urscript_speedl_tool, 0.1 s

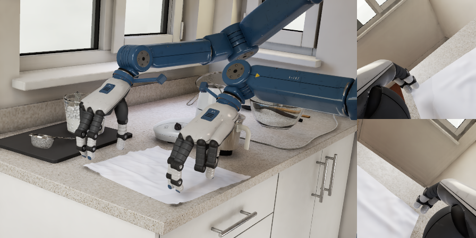R -170 484 1537, -1 100 -1, -61 -1 -79, 106, tips 22 3 177, 34 131 178, 9 130 178, -14 58 94, -30 56 84. L 77 484 1344, -2 100 1, 66 1 76, 113, tips 22 1 177, 34 -133 178, 9 -134 178, -14 -57 94, -30 -56 84. Camera 532, 2 24 97, 100 -8 0

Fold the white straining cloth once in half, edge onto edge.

speedl(in_tool([0.001, -0.092, -0.008, 0.06, 0.07, 0.04]), a=5) # right
rq_move(92) # right
set_thumb([0.000, 0.039, 0.000]) # right
set_index([0.000, -0.032, 0.000]) # right
set_middle([0.000, -0.031, 0.000]) # right
set_ring([0.000, 0.000, 0.000]) # right
set_little([0.000, 0.000, 0.000]) # right
speedl(in_tool([0.004, 0.073, -0.004, -0.03, -0.02, 0.10]), a=5) # left
rq_move(77) # left
set_thumb([0.001, -0.034, 0.000]) # left
set_index([0.000, 0.041, 0.000]) # left
set_middle([0.000, 0.031, 0.000]) # left
set_ring([0.000, 0.000, 0.000]) # left
set_little([0.000, 0.000, 0.000]) # left
